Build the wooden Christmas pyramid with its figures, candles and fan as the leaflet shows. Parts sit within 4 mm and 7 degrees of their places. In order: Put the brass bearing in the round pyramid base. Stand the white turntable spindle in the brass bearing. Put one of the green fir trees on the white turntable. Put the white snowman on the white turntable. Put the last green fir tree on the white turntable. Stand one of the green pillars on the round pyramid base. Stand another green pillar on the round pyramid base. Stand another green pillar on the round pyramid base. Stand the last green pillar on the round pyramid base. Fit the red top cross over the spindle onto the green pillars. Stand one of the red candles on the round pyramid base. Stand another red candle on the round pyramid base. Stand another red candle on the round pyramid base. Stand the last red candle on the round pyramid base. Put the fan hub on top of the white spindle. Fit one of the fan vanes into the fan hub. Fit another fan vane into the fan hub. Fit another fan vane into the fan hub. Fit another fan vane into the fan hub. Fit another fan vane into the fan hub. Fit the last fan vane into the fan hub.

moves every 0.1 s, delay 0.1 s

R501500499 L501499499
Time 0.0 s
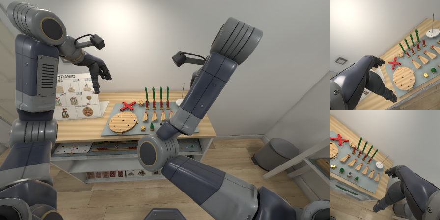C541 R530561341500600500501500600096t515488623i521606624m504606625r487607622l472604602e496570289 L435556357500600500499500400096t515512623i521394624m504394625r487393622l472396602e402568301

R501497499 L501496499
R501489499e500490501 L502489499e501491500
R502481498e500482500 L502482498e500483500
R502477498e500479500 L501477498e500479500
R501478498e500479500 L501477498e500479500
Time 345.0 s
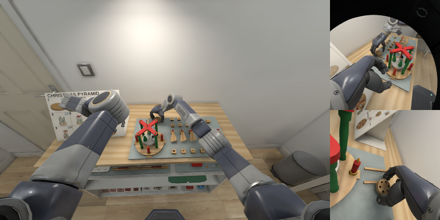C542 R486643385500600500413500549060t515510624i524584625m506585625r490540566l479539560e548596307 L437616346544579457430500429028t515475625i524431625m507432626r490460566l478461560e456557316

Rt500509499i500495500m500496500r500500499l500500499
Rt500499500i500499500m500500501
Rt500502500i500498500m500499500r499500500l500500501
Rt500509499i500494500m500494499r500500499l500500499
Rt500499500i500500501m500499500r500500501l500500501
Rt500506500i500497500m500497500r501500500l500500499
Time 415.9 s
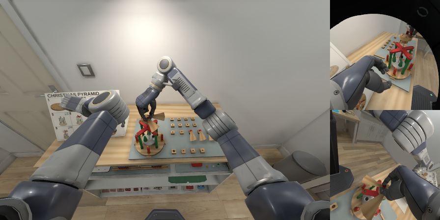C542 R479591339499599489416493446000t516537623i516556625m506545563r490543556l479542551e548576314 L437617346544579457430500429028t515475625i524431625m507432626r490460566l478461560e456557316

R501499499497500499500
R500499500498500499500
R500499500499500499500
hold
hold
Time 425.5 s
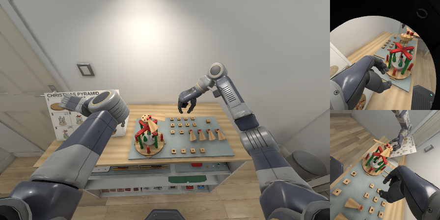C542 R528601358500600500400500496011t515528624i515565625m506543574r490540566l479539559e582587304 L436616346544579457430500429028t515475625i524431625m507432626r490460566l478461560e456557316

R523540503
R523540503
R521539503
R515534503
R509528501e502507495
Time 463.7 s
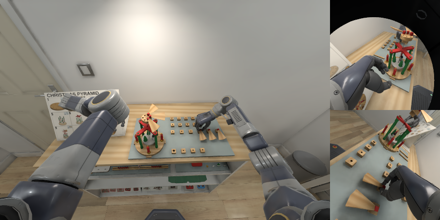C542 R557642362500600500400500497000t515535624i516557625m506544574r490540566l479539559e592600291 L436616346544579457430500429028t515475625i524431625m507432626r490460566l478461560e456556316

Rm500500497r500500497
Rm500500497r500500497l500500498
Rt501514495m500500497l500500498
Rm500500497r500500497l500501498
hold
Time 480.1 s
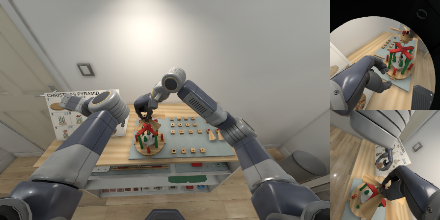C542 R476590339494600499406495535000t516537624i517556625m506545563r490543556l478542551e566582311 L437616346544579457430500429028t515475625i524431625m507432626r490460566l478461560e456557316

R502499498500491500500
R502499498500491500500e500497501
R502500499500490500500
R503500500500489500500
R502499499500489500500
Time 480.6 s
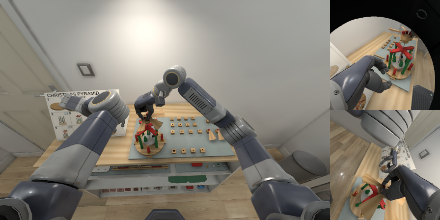C542 R476590339494600497401495515000t516537624i517556625m506545563r490543556l478542551e565581312 L437616346544579457430500429028t515475625i524431625m507432626r490460566l478461560e456556316

R502499498500489500500
R503499498500488500500
R503499499500488500500
R502499499500488500500
R502499499500488500500
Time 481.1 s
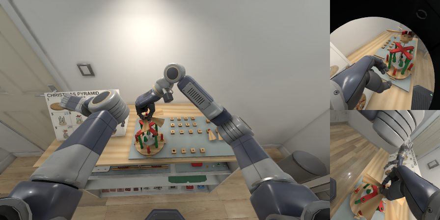C542 R478590339495600496400495493000t516537624i517556625m506545563r490543556l478542551e562580312 L437616346544579457430500429028t515475625i524431625m507432626r490460566l478461560e456556316

R502500499500488500500
R502500499500488500500
R502499500501489500500
R502499500500489500500
R502500500500489500500
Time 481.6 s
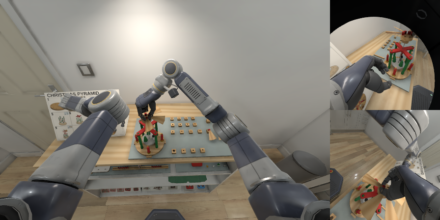C542 R478590339496600496404495472000t516537624i517556625m506545563r490543556l478542551e558579313 L437616346544579457430500429028t515475625i524431625m507432626r490460566l478461560e456556316

R502500500500490500500
R502499499500491500500e494492502
R502499499500491500500
R502499499500492500500
R501499499500493500500
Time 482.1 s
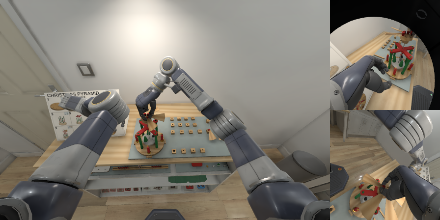C542 R479590339497600495411495454000t516537624i517556625m506545563r490543556l478542551e555575314 L437616346544579457430500429028t515475625i524431625m507432626r490460566l478461560e456556316

R501499500500493500500
R502500500500494500500
hold
R501499498501499500500
hold
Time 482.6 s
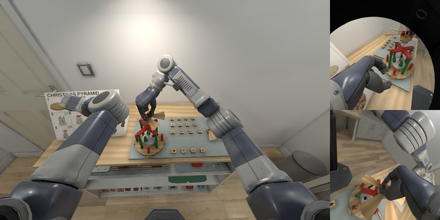C542 R479590340497600494417494445000t516537624i517556625m506545563r490543556l478542551e552573314 L437616346544579457430500429028t515475625i524431625m507432626r490460566l478461560e456556316

hold
R501500499
hold
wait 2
R501500498t503513496
R502501498
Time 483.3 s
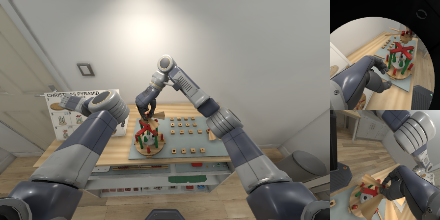C542 R479590340497600495417495444000t516537624i517556625m506545563r490543556l478542551e552573315 L437616346544579457430500429028t515475625i524431625m507432626r490460566l478461560e456556316

hold
R502500499
Rt501510497i501489496
Rt500503499i500496499
R501499498t500499500i500501500
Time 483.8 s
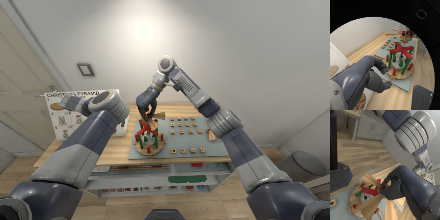C542 R480591340497600495417495444000t517536624i517556625m506545563r490543556l478542551e552574314 L437616346544579457430500429028t515475625i524431625m507432626r490460566l478461560e456556316

R502499497t500498500i500502500
Rt500498500i500502500
R502500497
hold
R501499498t500499500i500501500m500500502r500499502l500499501
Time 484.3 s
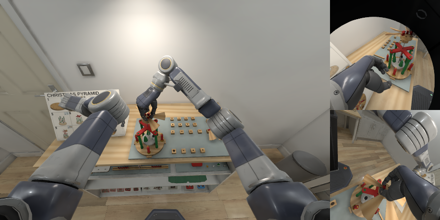C542 R480591339497600495417495444003t516534624i517559625m506545563r490543556l478542551e553574314 L437616346544579457430500429028t515475625i524431625m507432626r490460566l478461560e456556316

Rt499499500i499502500m500499507r500498506l501498505
R501499498t499499500i499502500m500500506r500499504l500499504
Rt499499500i499502500m500500503r501497504l500499503
Rm500498504r501498504l500500502
Rm500498504
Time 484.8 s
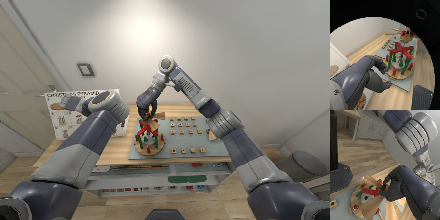C542 R480591339497600495417495444005t516532624i516561625m506544569r490540561l478540555e553574314 L437616346544579457430500429028t515475625i524431625m507432626r490460566l478461560e456556316

Rm500500505r500500502
Rm500500502r499501502l501499503
Rm500501502
R501499498
R502497497r500500501l500500501
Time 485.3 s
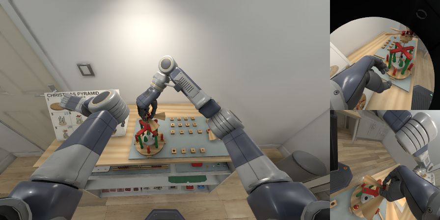C542 R480590339497600495417495444005t515532624i516562625m506543574r490540566l479539559e553574314 L437616346544579457430500429028t515475625i524431625m507432626r490460566l478461560e456556316

R502496497
R501494498
R500494499
R500494499
R500494500t500504499i500496499m500500499r500500499l500500499
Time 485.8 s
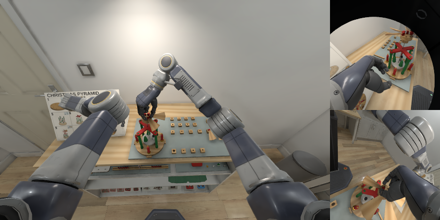C542 R480588339497600495417495444005t515532624i516562625m506543574r490540566l479539559e553573315 L437616346544579457430500429028t515475625i524431625m507432626r490460566l478461560e456556316

R501495501t500502500i500497500m499500500r500501500l501500500
R501497502t499503500i500496500
R501499503t500501500i500499500
R501500502t500507498i501493498m500500498r500500498l500500499
R501500501t500503500i500497500m501500500r500499500l499500500
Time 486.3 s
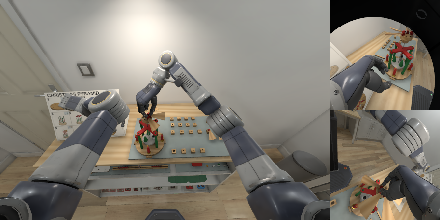C542 R480587340497600495417495444000t515535624i516558625m506543574r490541566l479539559e551572315 L437616346544579457430500429028t515475625i524431625m507432626r490460566l478461560e456556316

Rt500502501i500498501
R501499499i500500501m500500501r500500501l500500501
Rt500502501i500497501
Rt500504500i501496500
R501500499t500503500
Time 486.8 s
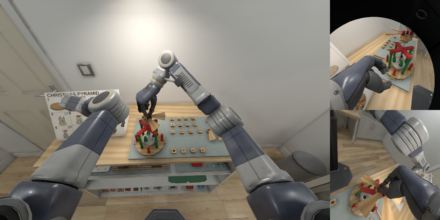C542 R480587341497600495417495444000t515540625i516553626m506543574r490540566l479539560e551571315 L437616346544579457430500429028t515475625i524431625m507432626r490460566l478461560e456556316

Rt500509497i501491497m500500499r500500499l500500499
Rt501515494i502485494m500500497r500500497l501500497
Rt502519493i503482492
Rt502517493m500500497r500500497l501501497
Rm500500497r500500497l501500497
Rm500500497r500500497l500500498
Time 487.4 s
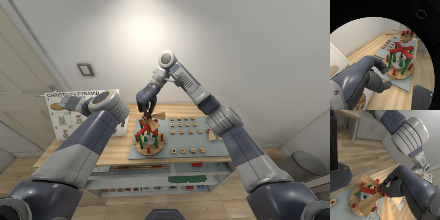C542 R480587341497600495417495444000t515542624i518551625m506543570r490540563l479540556e551571315 L437616346544579457430500429028t515475625i524431625m507432626r490460566l478461560e456556316

R501500498m500500497r500500497l500500498
Rm500500497r500500497l500500498
R501501497m500500497l500501498
R501502497m500500497r500501498l500501498
Rr500501498
R501501499m500501498l500501499
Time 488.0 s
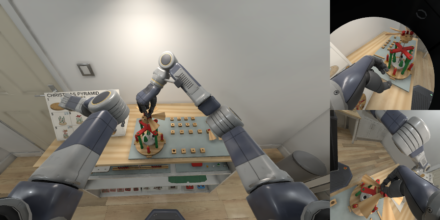C542 R480587341497600495417495444000t515543624i518551625m506544565r490540558l479540552e552572315 L437616346544579457430500429028t515475625i524431625m507432626r490460566l478461560e456556316

Rr499501499l500501499
R500501499m500501499l500501499
R500501499r500501499
Rr500502499
R501501499
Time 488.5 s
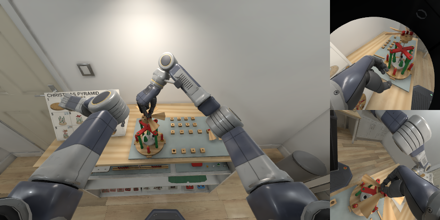C542 R480588341497600495417495444000t515542624i518551625m506545563r490542556l478542551e551572315 L437616346544579457430500429028t515475625i524431625m507432626r490460566l478461560e456556316

hold
hold
hold
hold
hold
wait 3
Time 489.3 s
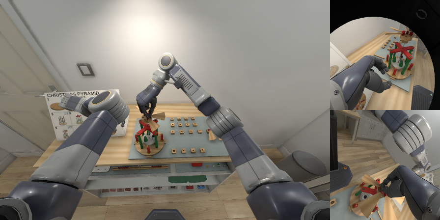C542 R480589341497600495417495444000t515542624i518551625m506545563r490543556l478542551e551572315 L437616346544579457430500429028t515475625i524431625m507432626r490460566l478461560e456556316

R501496498
R501491498
R502486498
R505484499e501488501
R516487503500504500500t502511496i501488495m500500502r500499502l500499501
R529493507500509499500t501502499i500497498m500499507r500499504l501498505
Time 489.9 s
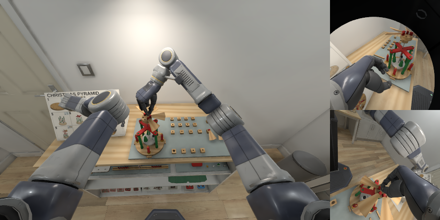C542 R481583341497600495417495444000t515542624i518551625m506545563r490543556l478542551e551569315 L437616346544579457430500429028t515475625i524431625m507432626r490460566l478461560e456556316

R540499509501512499500t500493500i498506500m500500508r500497507l500499505
R546501510501514499500t500495500i499505500m500500506r500498507l501498507
R547502511501514499500t500492500i498508500m500500505r500499505e538507492
R546502511501514499500t500495500m500500502r500500502
R546503512501514499500t500494500i498506500m500500502r500500502l500500501
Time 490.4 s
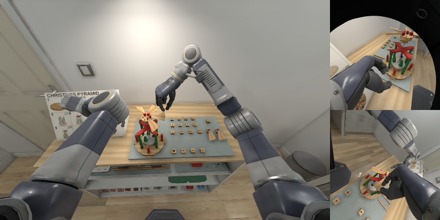C542 R502583347498600497407497464000t515536624i517557625m506544572r490540564l479539558e569573312 L437616346544579457430500429028t515475625i524431625m507432626r490460566l478461560e456557316

R546504513501514499500i499505500
R546506513501514498500t500496500i499504500m500499501
R546507512501513498500t500497500i499503500e527503486
R543512510501510499500i500502500
R539519508501506500500
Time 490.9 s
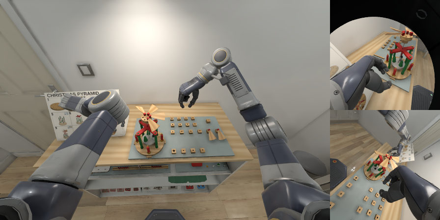C542 R531586355500600499400500493009t515529624i515564625m506544574r490540566l479539559e588577304 L436616346544579457430500429028t515475625i524431625m507432626r490460566l478461560e456556316

R536526507
R534531507
R533533505500500499500
R532534504e510510489
R532535504
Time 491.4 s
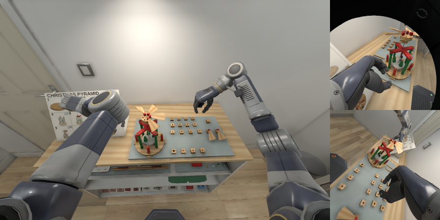C542 R549601359500600500400500496010t515529624i515565625m506543574r490540566l479539559e593584298 L436616346544579457430500429028t515475625i524431625m507432626r490460566l478461560e456557316

R534534503
R534534503
R531534504
R524532503
R516528501
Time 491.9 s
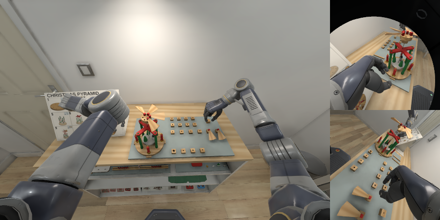C542 R567621362500600500400500496010t515529624i515565625m506543574r490540566l479539559e597589293 L436616346544579457430500429028t515475625i524431625m507432626r490460566l478461560e456557316

R509524500
R503521500
R500521500e497503500
R500520499
R500515499
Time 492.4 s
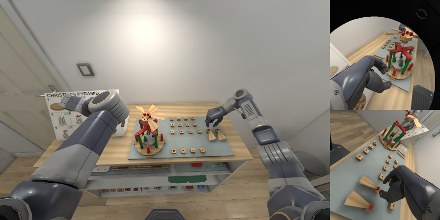C542 R572635363500600500400500496010t515529624i515565625m506543574r490540566l479539559e596593292 L436616346544579457430500429028t515475625i524431625m507432626r490460566l478461560e456556316

R499511498
R499506498
hold
hold
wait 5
R499499499
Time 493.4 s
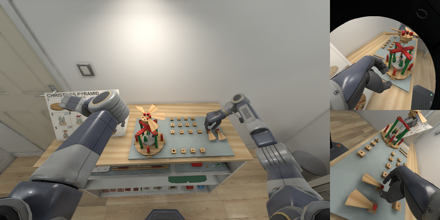C542 R572640362500600500400500496010t515529624i515565625m506543574r490540566l479539559e595595291 L436616346544579457430500429028t515475625i524431625m507432626r490460566l478461560e456557316

R498499499
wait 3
Rt501502500i500499500
R500500498t501507499i501494499m500500497r500501498l500501498
R500501497t501502500i500499500m500500499r500501500l500501500
R500503497t501506499i501494499m500500499r500500499l500500499
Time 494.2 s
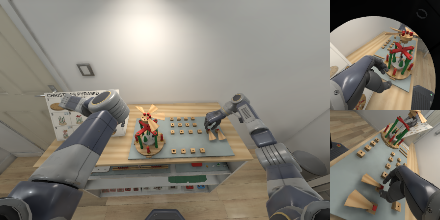C542 R572641362500600500400500496007t515531624i516563625m506543574r490540566l479539559e595595291 L436616346544579457430500429028t515475625i524431625m507432626r490460566l478461560e456557316

R499503497t499499500i499501500m500500502r500500501l500500501
R499502498t500503499i500496499m500501500r500500499l501500500
R499501498t499497501i499503501m500500501r500500501l500500501
Rt500497501
hold
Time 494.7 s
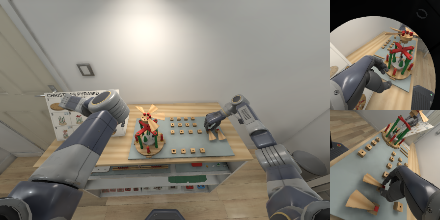C542 R572642362500600500400500496003t515534623i516560624m506544573r490541565l479539559e595596291 L436616346544579457430500429028t515475625i524431625m507432626r490460566l478461560e456557316

hold
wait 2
R500500499t500503499i500497499
R501501499t500507498i501493498m500500498r500500498l501500498
Rt500504500i501496500m500500501r500499500l501500500
Rt500501501i500499501m500500501r500499500
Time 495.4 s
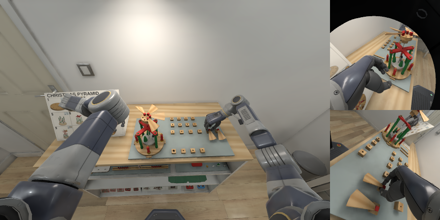C542 R572643362500600500400500496001t515535623i516558624m506543573r490540565l479539559e595596291 L436616346544579457430500429028t515475625i524431625m507432626r490460566l478461560e456557316

Rt500498501i500501500m500500501r500500501l500500501
Rt501505498i501494497m500500498r500501498l500500499
Rt501512496i502488495m500500497r500500497l500500497
Rt501513495i502487495m500500497r500500497
Rt501513496i502487496m500500497r500500497l501500497
Rm500500497r500500497
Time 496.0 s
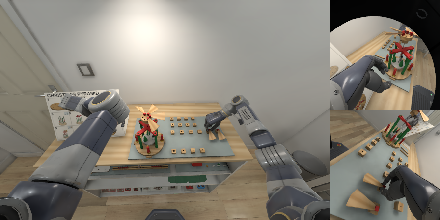C542 R572643362500600500400500496000t515537623i516557624m506543572r490540563l479539557e595596291 L436616346544579457430500429028t515475625i524431625m507432626r490460566l478461560e456557316

Ri502487495m500500497r500500497l500501498
Rm500500497r500500497l500500498
Rm500500497l500500498
Rm500500497r500501497l500501498
hold
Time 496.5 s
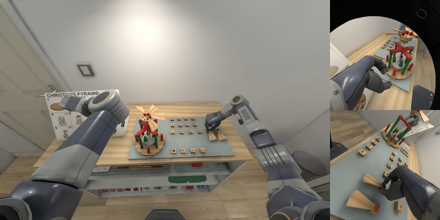C542 R572643362500600500400500496000t515537623i516556624m507544566r490540559l479540553e595596291 L436616346544579457430500429028t515475625i524431625m507432626r490460566l478461560e456557316

Rm500500497l500501498
hold
Rm500501498r499501499l500501499
hold
R500498498
R500497498r500502499
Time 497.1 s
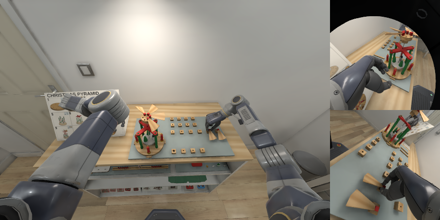C542 R572643362500600500400500496000t515537623i516557624m507545563r490542556l478542551e595596291 L436616346544579457430500429028t515475625i524431625m507432626r490460566l478461560e456557316

R500495498
R499493498
R499493499
R500493499
R499491499
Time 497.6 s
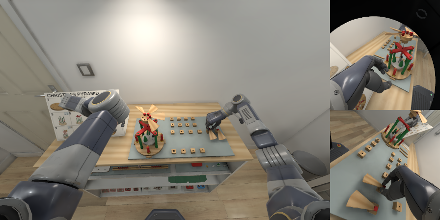C542 R572640362500600500400500497000t515537623i516556624m507545563r490543556l478542551e596595291 L436616346544579457430500429028t515475625i524431625m507432626r490460566l478461560e456557316

R499488499
R500486499
R500485499
R500487499
R500490499
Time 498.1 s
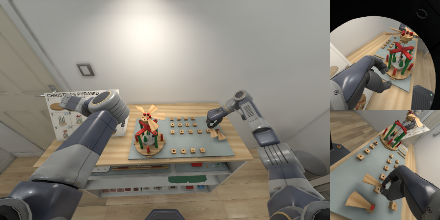C542 R572634362500600500400500496000t515537623i516556624m507545563r490543556l478542551e596593291 L436616346544579457430500429028t515475625i524431625m507432626r490460566l478461560e456557316

hold
R499498498
R499499498
hold
hold
R495491498
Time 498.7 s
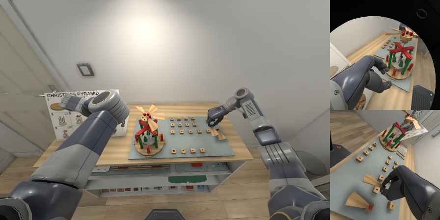C542 R572632362500600500400500496000t515537623i516556624m507545563r490543556l478542551e597592291 L436616346544579457430500429028t515475625i524431625m507432626r490460566l478461560e456557316

R489482497500501500500
R482474496e502493502
R477467495500502500500
R476464495
R475463495500501501500
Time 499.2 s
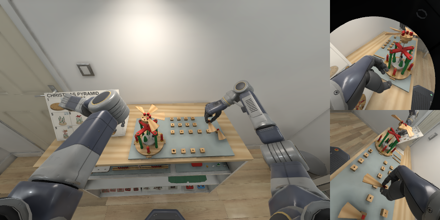C542 R562617360500600500400500499000t515537623i516556624m507545563r490543556l478542551e597589293 L436616346544579457430500429028t515475625i524431625m507432626r490460566l478461560e456557316

R475465495499502501500
R475465496
R476466496500501500500
R477466496500502500500e495483511
R475465496
